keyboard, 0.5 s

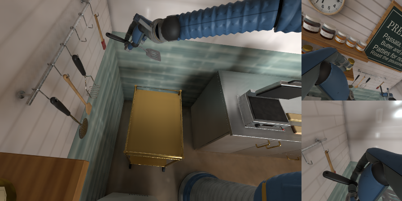R -87 487 619, -60 79 6, 1 -6 100, 2, tips 30 54 176, 33 91 178, 11 72 101, -19 69 90. L 180 -37 -230, -4 53 85, 100 -5 8, 154, tips 26 17 196, 37 -167 199, 7 -168 200, -22 -169 194. Camera 1974, 7 86 50, 100 -8 0

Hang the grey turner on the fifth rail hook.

R> a41 r39 w15 x2 L> a2 f1 s1
